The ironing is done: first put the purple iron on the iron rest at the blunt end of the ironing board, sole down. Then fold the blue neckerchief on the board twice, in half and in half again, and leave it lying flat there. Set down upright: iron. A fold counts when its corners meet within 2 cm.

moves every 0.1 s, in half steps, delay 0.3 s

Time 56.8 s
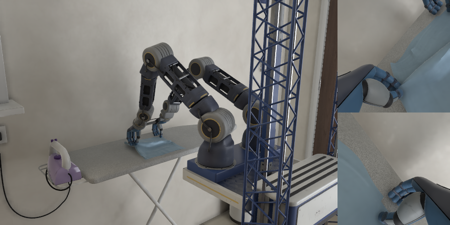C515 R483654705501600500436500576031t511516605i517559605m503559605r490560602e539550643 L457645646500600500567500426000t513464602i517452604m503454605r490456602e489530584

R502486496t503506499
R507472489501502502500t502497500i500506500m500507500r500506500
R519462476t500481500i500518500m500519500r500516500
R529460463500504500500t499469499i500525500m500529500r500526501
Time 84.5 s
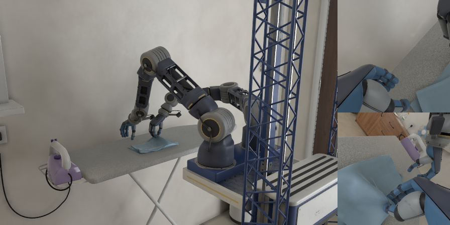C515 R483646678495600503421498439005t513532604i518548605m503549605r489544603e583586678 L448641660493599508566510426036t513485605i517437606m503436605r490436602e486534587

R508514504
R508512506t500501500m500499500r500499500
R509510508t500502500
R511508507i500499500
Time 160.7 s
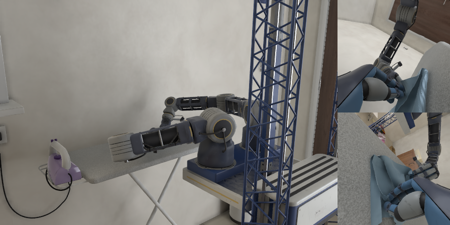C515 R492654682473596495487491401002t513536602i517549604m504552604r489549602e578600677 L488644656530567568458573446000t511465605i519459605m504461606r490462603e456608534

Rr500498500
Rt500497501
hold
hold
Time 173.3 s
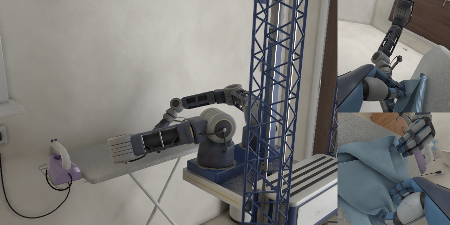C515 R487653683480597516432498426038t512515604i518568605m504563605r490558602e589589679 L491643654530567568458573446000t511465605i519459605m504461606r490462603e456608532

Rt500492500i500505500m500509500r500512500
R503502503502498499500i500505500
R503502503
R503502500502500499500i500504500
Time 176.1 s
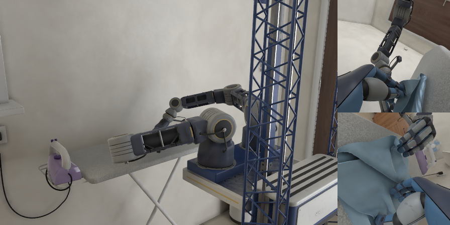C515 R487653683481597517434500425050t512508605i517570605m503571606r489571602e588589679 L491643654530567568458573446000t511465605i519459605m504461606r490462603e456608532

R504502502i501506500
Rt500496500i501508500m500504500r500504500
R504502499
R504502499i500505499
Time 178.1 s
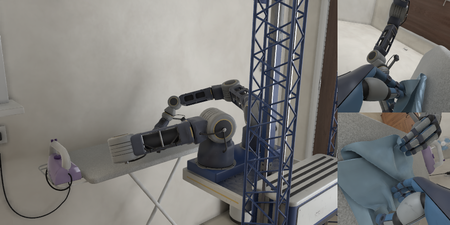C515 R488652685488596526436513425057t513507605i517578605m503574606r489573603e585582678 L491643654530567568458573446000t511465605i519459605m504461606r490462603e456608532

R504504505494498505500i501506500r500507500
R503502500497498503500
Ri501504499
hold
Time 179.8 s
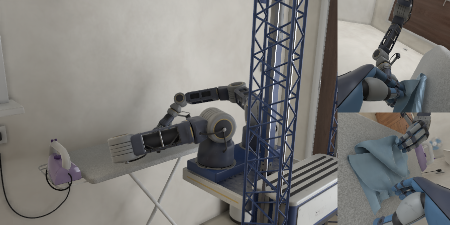C515 R494648693481596523432504427063t513503605i518578606m503579606r490577602e594586679 L491643654530567568458573446000t511465605i519459605m504461606r490462603e457608532

Rt500499500i500501500
Rt500502500i500499500m500498500
Rt500498500i500501500m500500501
R503502500t500503500i500499500m500499500
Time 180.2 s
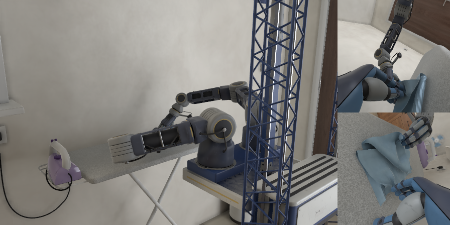C515 R496649696482595525431506428061t513504605i518577606m503577605r490576602e596585679 L491643654530567568458573446000t511465605i519459605m504461606r490462603e457609532

R504508502t500508500i500497500m500497500
R504510502t500511500i500495500
R504510502t500498499i500501499m500499500
R503508500i500501500
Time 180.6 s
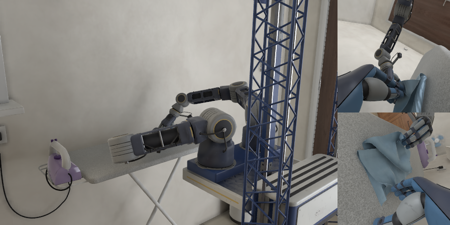C515 R497650696482595525431506428060t513504605i518577606m504576605r490576602e596586679 L491643654530567568458573446000t511465605i519459605m504461606r490462603e457609532

R502506499i500501500
R503502500
R504500502t500499500
R507498505
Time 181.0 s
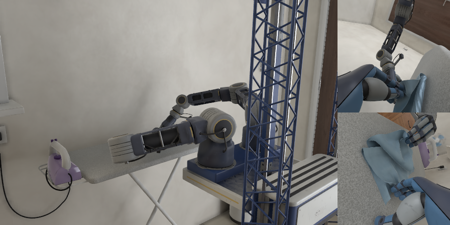C515 R497652697482595525431506428057t513505604i518575605m504575605r490576602e596587679 L491643654530567568458573446000t511465605i519459605m504461606r490462603e457609532

R508498506
R508498506
R508498506
R508498506
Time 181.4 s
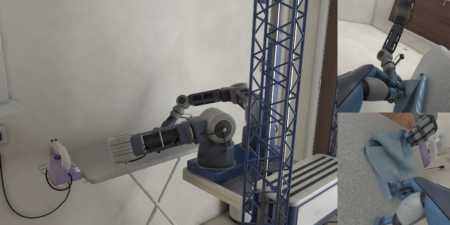C515 R498653698482595525431506428058t513504604i518575606m504575605r490576602e596588679 L491643654530567568458573446000t511465605i519459605m504461606r490462603e457609532

R508498506
R507498505
R505498503
R504498502
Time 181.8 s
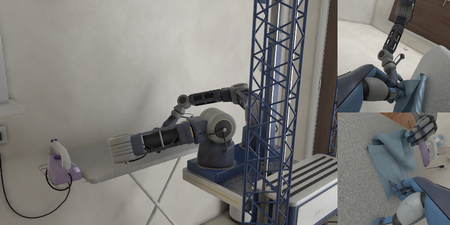C515 R500653699482595525431506428058t513504604i518575606m504575605r490576602e597588679 L491643654530567568458573446000t511465605i519459605m504461606r490462603e457609532

hold
hold
R502496499
R503494500
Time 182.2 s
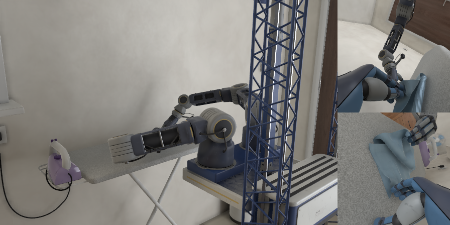C515 R500653700482595525431506428058t513504604i518575606m504575605r490576602e598588679 L491643654530567568458573446000t511465605i519459605m504461606r490462603e457609532

R503492500
R501492502
R503490500
R503488500
R506486500
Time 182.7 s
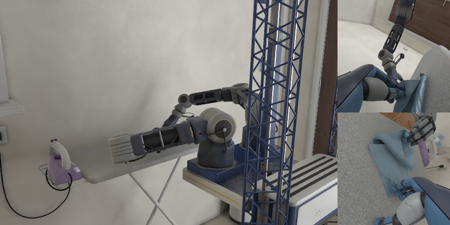C515 R500652701482595525431506428058t513504604i518575606m504575605r490576602e598588679 L491643654530567568458573446000t511465605i519459605m504461606r490462603e457609532

R508484501
R510478499
R512476498
R510484499
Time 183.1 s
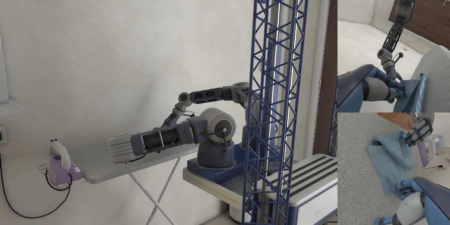C515 R501649701482595525431506428058t513504604i518575606m504575605r490576602e599586679 L491643654530567568458573446000t511465605i519459605m504461606r490462603e457609532

hold
hold
hold
R497498497500498500500t500513500i500489500m500488500r500489500
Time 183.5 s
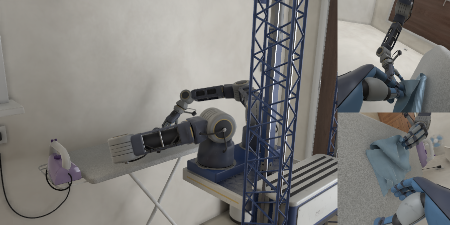C515 R503646701482595525431506428058t513504604i518575606m504575605r490576602e601584679 L491643654530567568458573446000t511465605i519459605m504461606r490462603e457609532

R495498494498492501500
R491500492497488503500t500512500i500489500m500488500r500488500
R485502492494484502500t500501500i500499500m500499500
R484502490494482502500t500505499i500496499m500499499r500494500
R485502492494482502500t500503500i500495500m500497500
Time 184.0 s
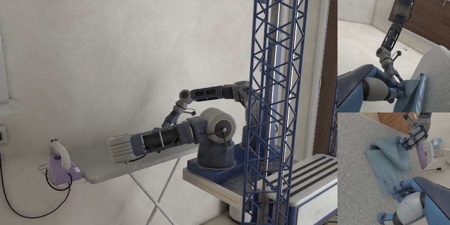C515 R502646701481595524433505426038t513515604i518565606m504564605r490566602e600585679 L491643654530567568458573446000t511465605i519459605m504461606r490462603e457609532

R486502493494482502500
R488506492494482502500t500502500i500499500m500499500
R488508492494484502500t500501500i500499500m500499500
R490508495496486501500t500503500i500497500m500499500
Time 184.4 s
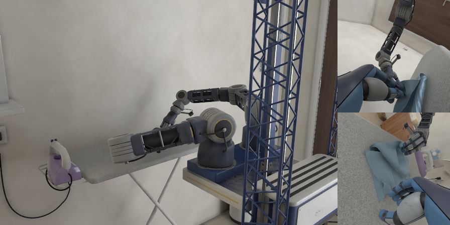C515 R498647699476596516444500417029t513519604i518560605m504561605r490559602e594589679 L491643654530567568458573446000t511465605i519459605m504461606r490462603e457609532

R495508497496488501500t500499500i500499500m500501500
R499506498497492500500t500499500m500499500
R500510497
R502512499i500501500
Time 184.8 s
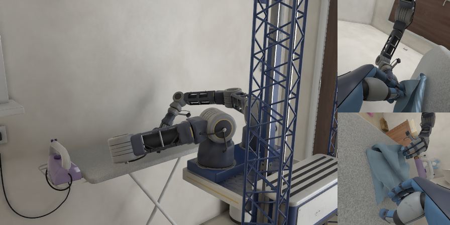C515 R496649697473596509455496411025t513521604i518557605m504559605r490559602e587594678 L491643654530567568458573446000t511465605i519459605m504461606r490462603e457609532

R503512500
R502510499
R502508499
R502506499
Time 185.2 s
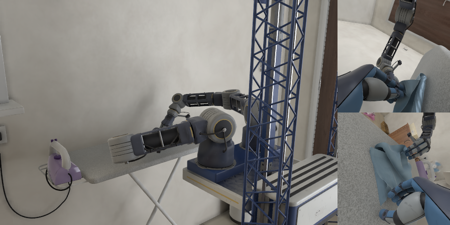C515 R495652697474596508457495410026t513520604i518558605m504558605r490559602e586596678 L491643654530567568458573446000t511465605i519459605m504461606r490462603e457609532

hold
hold
R500500497497500503500r500497500
R500500497495500504500t500504500i500497500m500499500r500494500
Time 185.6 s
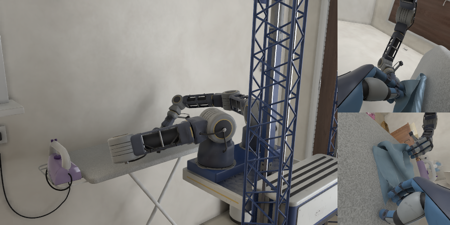C515 R495653697474596508456495410026t513520604i518558605m504558605r490559602e586597678 L491643654530567568458573446000t511465605i519459605m504461606r490462603e457609532

R500502497t501509498i500495499m500498499
R500502494498500501500t501508499
R499500493497500500500t501509498i500495499m500497499r500498500
R500500494497500500500t500503500i500498500m500498500
R499500496498500501500t500504499i500497499m500498500r500498500
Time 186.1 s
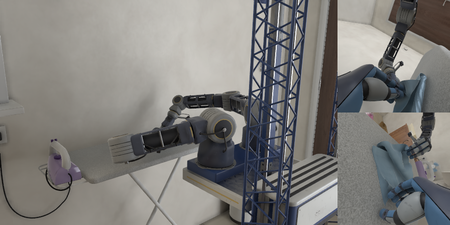C515 R495653697472596506456493410022t512522604i518556605m504558605r490554602e586598678 L491643654530567568458573446000t511465605i519459605m504461606r490462603e457609532

R499498496497500503500t500502500i500498500m500498500r500498500e499514498
R500498494493500504500t500503499m500498500r500498500
R502498496490500506500t500501500r500498500
R500498497491500505500t500501500i500499500m500498500r500498500
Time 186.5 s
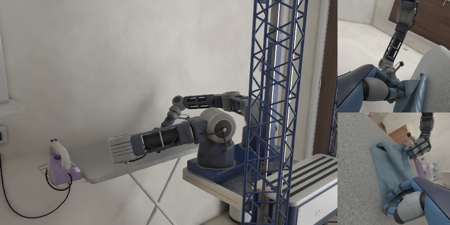C515 R495654696472596504457491410011t513530603i517551604m504555604r490551602e586599678 L491643654530567568458573446000t511465605i519459605m504461606r490462603e457608532

R499498496i500499500
Rr500498500
R499498496i500499500m500499500
Rt500498501i500501500
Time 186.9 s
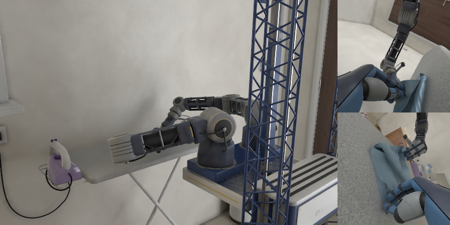C515 R495654696469595499457484411007t513532602i517550604m504553604r490549602e585602678 L491643654530567568458573446000t511465605i519459605m504461606r490462603e457608532

hold
Rt500499501i500500501
hold
Ri500499500r500499500
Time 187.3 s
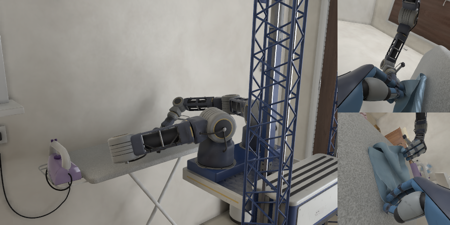C515 R494654695469595498457484411007t513531603i517550604m504551604r490547602e585602678 L491643654530567568458573446000t511465605i519459605m504461606r490462603e457608532

Rt500500501i500498499m500499500r500498500
hold
Rt500501500
Rt500502499i500498500m500498500r500499500
R502500499498500501500t500504498i500497499
R503498497491500505500m500498500
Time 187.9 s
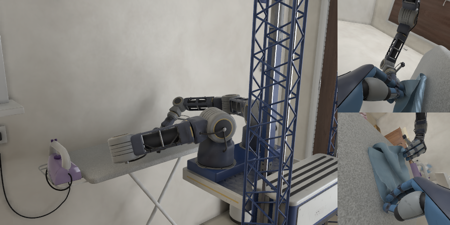C515 R494653695469595498457484411004t513532604i517548604m504550604r490546602e585602678 L491643654530567568458573446000t511465605i519459605m504461606r490462603e457608532

R502498499484500509500t500501500i500499500
R502498499478500511500t500498501i500501501
R502496499478500511500r500499500
R502496499478500511500t500499500i500499500
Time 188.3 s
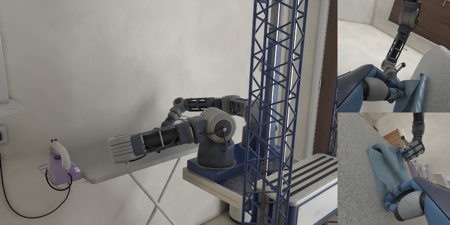C515 R494654695465593492457477412000t513535602i517546604m504548604r490545602e585604677 L491643654530567568458573446000t511465605i519459605m504461606r490462603e457608532

R500498497481500508500t500501500
R502500499487500506500t500503499i500498499m500499500
R502498499493500504500t500502500
R502494499t500498501i500502501m500502501r500503500
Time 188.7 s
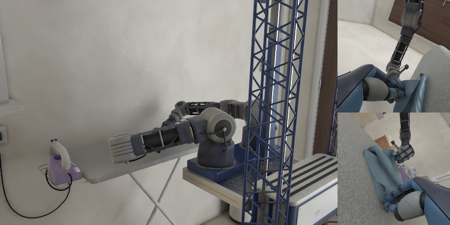C515 R494653694459589478460461417001t513533603i517546605m504548604r490544603e583608676 L491643654530567568458573446000t511465605i519459605m504461606r490462603e457608532

R500490497t500493501i500506501m500504501r500507500
R500490497506500498500t500492501i500507501m500505501r500509500
R500490497512500495500r500506500
R500488497515500493500
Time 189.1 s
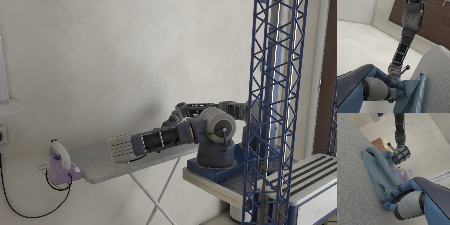C515 R494653694457587474461456419002t513534603i517547605m504548605r490546602e581610676 L491643654530567568458573446000t511465605i518459605m504461606r490462603e457608532

R502484496521500490500t500496501i500504500m500504500r500504500
R503480497524500491500i500503500
R503476500522500489500t500497500
R502472506519500489500
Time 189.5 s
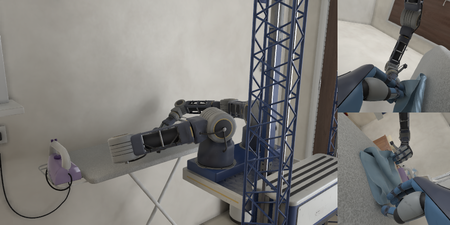C515 R494651694461590482459466416014t513527604i517553605m504553605r490553602e583607677 L491643654530567568458573446000t511465605i518459605m504461606r490462603e457608532

R505476509515500493500
hold
hold
hold
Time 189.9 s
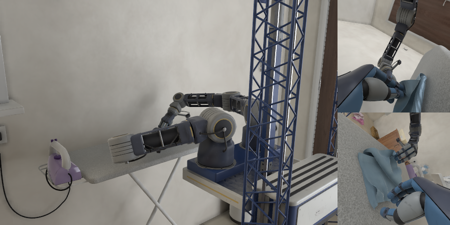C515 R494646696469595498457484411020t513523604i517555605m504556605r490556602e586596678 L491643654530567568458573446000t511465605i518459605m504461606r490462603e457608532

hold
R509494495500512497500t500495500i500505500m500505500r500505500e525502502
R517492489499526496500
R524490485499540493500
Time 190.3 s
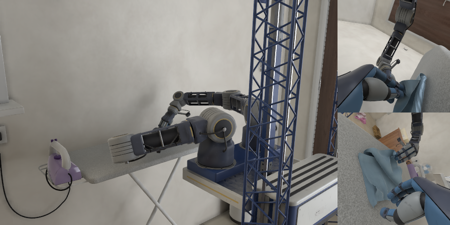C515 R495645696469595498457484411020t513523604i517555605m504556605r490556602e586596678 L491643654530567568458573446000t511465605i519459605m504461606r490462603e457608532

R527488482499550490500
R533492477500560487500
R536492475498566486500
R536492472497568487500
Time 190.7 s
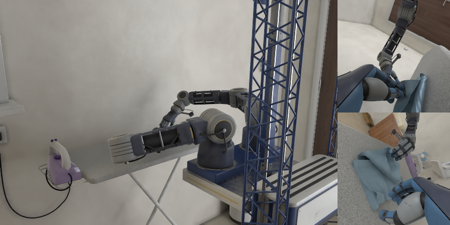C515 R499644693475597506433487427030t512518604i518560605m504561605r490561602e600591679 L491643654530567568458573446000t511465605i519459605m504461606r490462603e456609532

R534496469497566487500
R531498471498560488500
R525498477498554491500 L500498497
R522500476497550490500
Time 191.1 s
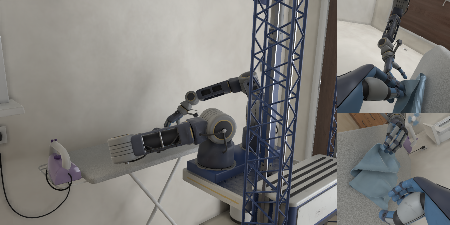C515 R506643688489599513407495464030t512518604i518560605m504561605r490561602e608573676 L491643654530567568458573446000t511465605i519459605m504461606r490462603e456609532

R519502476497546490500
R519500479498542491500e376412409 L502498499
R519500482501542492500e387438412
R517504480499546490500
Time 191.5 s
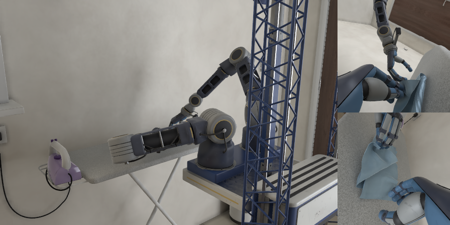C515 R513644682504599512400503507030t512518604i518560605m504561605r490561602e587535658 L491643654530567568458573446000t511465605i519459605m504461606r490462603e456609532

R520512478500552487500
R519512476501550489500e410488424
R513514478501536492500e437500451
R510518481499520496500e457508471 L503498500
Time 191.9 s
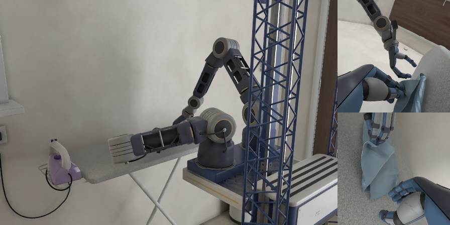C515 R517645678515599508409510541030t512518604i518560605m504561605r490561602e563525639 L491643654530567568458573446000t511465605i519459605m504461606r490462603e457609532

R506516485e473510486
R504512489e485508497
Re493504501
hold
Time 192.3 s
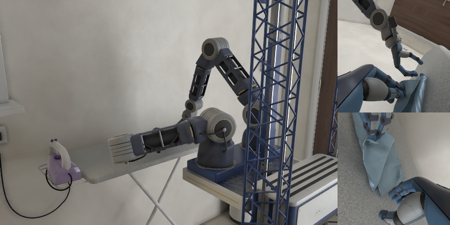C515 R519649674519598505418513556030t512518604i518560605m504561605r490561602e553526632 L491643654530567568458573446000t511465605i519459605m504461606r490462603e457609532

hold
R499504498 L502498499
R497510497
R500512497
R502510499
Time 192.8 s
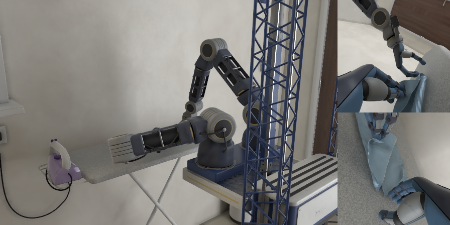C515 R519650673520598505418513556030t512518604i518560605m504561605r490561602e553526632 L491643654530567568458573446000t511465605i519459605m504461606r490462603e457608532

R502506499
R500502497
R502500496
R502500493
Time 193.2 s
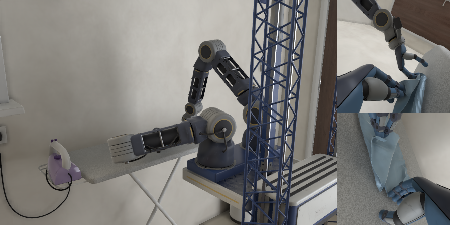C515 R518652673520598505418513556030t512518604i518560605m504561605r490561602e551528632 L491643654530567568458573446000t511465605i519459605m504461606r490462603e457608532

R501500492
R501500492
R501500489i501501500
R501500489
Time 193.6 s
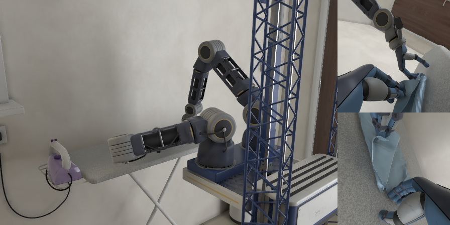C515 R518653672519598505418513556030t512518604i517560605m504561605r490561602e550528632 L491643654530567568458573446000t511465605i519459605m504461606r490462603e457608532

R501500489
R500500487
R500500487
R501500492
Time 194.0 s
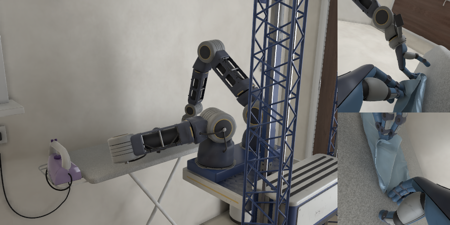C515 R518653670519598505418513556030t512518604i518561605m504561605r490561602e549528631 L491643654530567568458573446000t511465605i519459605m504461606r490462603e457608532

hold
R502500496i500500501
hold
hold
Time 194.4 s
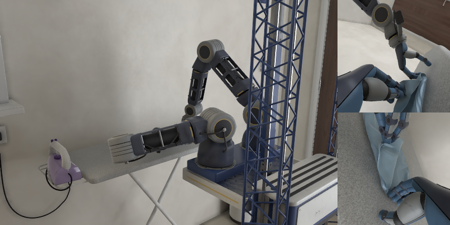C515 R518653669519598505418513556030t512518604i518561605m504561605r490561602e549528630 L491643654530567568458573446000t511465605i519459605m504461606r490462603e457608532

R502498499
R502494499i501499500
R498492501
R498488504
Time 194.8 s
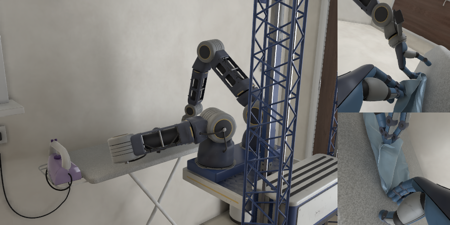C515 R518653669519598505418513556030t512518604i517561606m504561605r490561602e549527629 L491643654530567568458573446000t511465605i519459605m504461606r490462603e457608532

R496488508i500500499
R495488510500498500500
R493488511501488502500
R493490514503478503500t500499500i499501500r500501500
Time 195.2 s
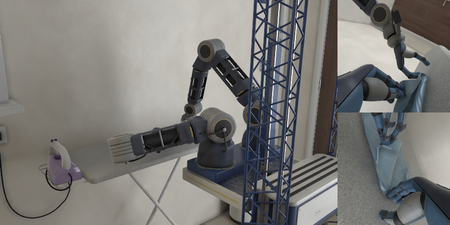C515 R517651669520598505418513556030t512518604i518560606m504561605r490561602e550527629 L491643654530567568458573446000t511465605i519459605m504461606r490462603e457608532

R493490516501470504500
R492490515501466504500i500501500m500501500
R491492518501464504500
R491492518501462504500t500499500i500501500
